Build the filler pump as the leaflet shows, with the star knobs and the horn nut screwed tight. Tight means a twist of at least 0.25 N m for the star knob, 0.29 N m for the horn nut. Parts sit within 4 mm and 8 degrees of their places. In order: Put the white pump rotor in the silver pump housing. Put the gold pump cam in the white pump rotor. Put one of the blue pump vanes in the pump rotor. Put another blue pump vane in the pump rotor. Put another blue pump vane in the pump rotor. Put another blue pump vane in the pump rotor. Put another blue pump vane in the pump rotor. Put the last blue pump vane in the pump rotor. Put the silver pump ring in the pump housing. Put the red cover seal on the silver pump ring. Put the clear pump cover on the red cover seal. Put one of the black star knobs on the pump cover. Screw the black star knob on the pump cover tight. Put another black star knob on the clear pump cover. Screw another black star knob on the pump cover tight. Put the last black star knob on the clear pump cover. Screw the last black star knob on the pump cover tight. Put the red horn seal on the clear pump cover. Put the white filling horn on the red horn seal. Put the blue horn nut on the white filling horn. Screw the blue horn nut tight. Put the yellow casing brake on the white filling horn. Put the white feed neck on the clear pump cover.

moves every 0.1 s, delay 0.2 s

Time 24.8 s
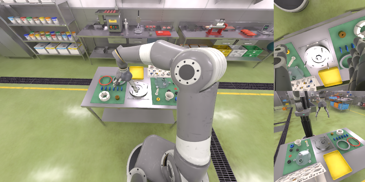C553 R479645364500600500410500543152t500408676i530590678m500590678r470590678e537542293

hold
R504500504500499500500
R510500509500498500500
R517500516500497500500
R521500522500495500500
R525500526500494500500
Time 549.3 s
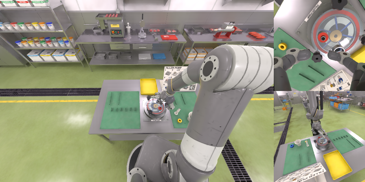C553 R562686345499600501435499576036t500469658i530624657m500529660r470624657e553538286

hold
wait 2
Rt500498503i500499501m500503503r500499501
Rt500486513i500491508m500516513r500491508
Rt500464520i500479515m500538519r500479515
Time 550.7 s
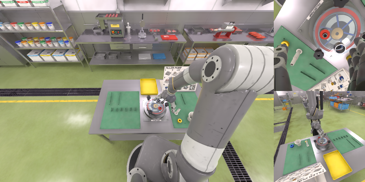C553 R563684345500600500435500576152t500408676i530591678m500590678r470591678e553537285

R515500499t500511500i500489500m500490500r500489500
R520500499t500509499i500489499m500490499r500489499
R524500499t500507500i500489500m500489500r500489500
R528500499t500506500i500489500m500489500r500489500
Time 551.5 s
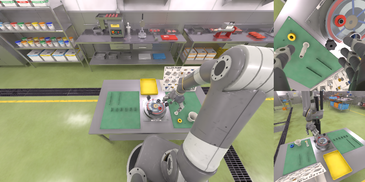C553 R582684344500600500435500576109t500429676i530561678m500561678r470561678e561538285

R529500500t500510500i500488500m500488500r500488500
R527502498t500510500i500488500m500488500r500488500
R524506498t500511500i500488500m500488500r500488500
R520512498t500511500i500488500m500488500r500488500
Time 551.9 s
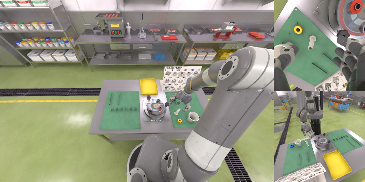C553 R595685343500600500435500576084t500439676i530546678m500547678r470546678e567540286

R515518499t500510500i500489500m500488500r500489500
R510523500t500512500i500495500m500494500r500495500
R507525500t500512500i500496500m500496500r500496500
R503525500t500512500
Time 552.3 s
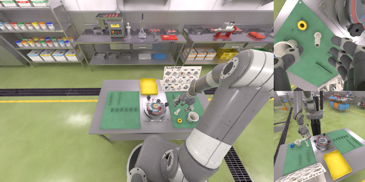C553 R602692343500600500435500576059t500451676i530534678m500534678r470534678e573545291

R501522501t500508500i500499500r500499500
R501517501t500502499i500497499m500497499r500498499
R501510500t500503500i500499500m500499500r500499500
R500504499t500502500m500499500
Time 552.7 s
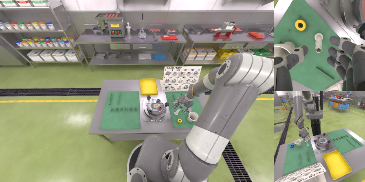C553 R603702343500600500435500576047t500461676i530532678m500532678r470532678e576550296

Rt500505500i500499500m500498500r500498500
Rt500501500i500501500m500501500r500500501
Rt500503500i500499500m500499500r500499500
R501501500t500505500i500497500m500498500r500498500
R501505500
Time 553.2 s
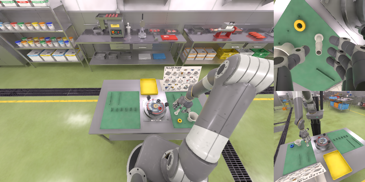C553 R603703343500600500435500576043t500464676i530531678m500531678r470531678e577551297

R501510500t500501500i500499500m500499500
R501513499t500504499i500498499m500497499r500496499
R500515499t500501500i500499500m500499500r500499500
R500515499t500504499i500498500m500498500r500498500
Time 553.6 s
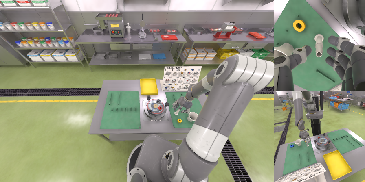C553 R603707343500600500435500576036t500468676i530528678m500528678r470528678e578553299

R500514499t500504499m500498500r500499500
R500511500t500500501i500501500m500501500r500501500
R500507500
Rt500498501
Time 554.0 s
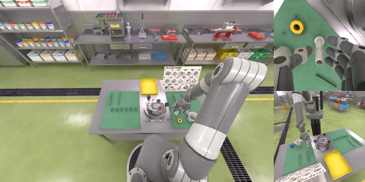C553 R603713343500600500435500576031t500472675i530527678m500527678r470527678e580557302

hold
hold
Rt500509500i500492500m500492500r500492500
Rt500512500i500489500m500488500r500488500
Rt500507500i500489500
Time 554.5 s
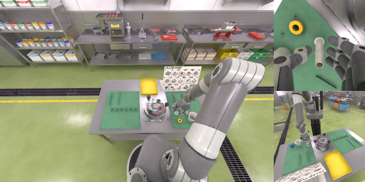C553 R603714343500600500435500576032t500472676i530527678m500527678r470527678e580557302

Rt500504499i500499500m500499500r500498500
Rt500506498i500500499m500498499r500500499
Rt500509497i500499499m500497498r500499499
Rt500507497m500495498r500498499
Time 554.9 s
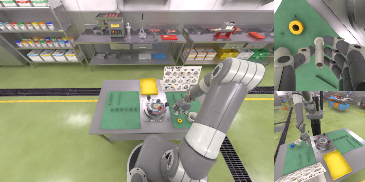C553 R603714343500600500435500576018t500479676i530519678m500521678r470519678e580557302

Rt500507498i500497500m500493498r500497500
Rr500497499
Rm500491498
hold
Ri500499499m500490497
